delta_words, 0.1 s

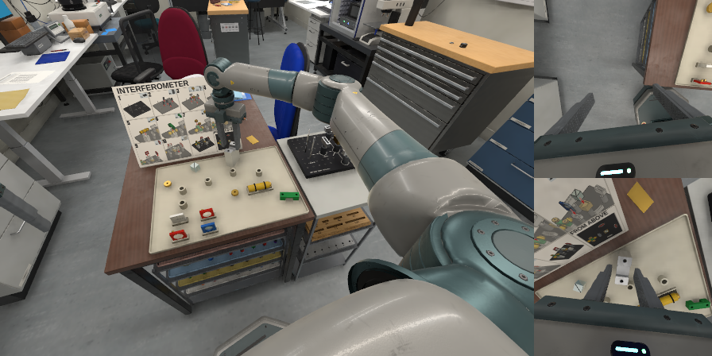R -137 503 628, 0 100 0, 95 0 -33, 48. L -540 400 191, 0 100 0, 87 0 50, 128. Camera 1337, 0 74 67, 100 0 0

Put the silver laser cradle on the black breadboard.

R down 22 away 1 tipaway 0 L right 0
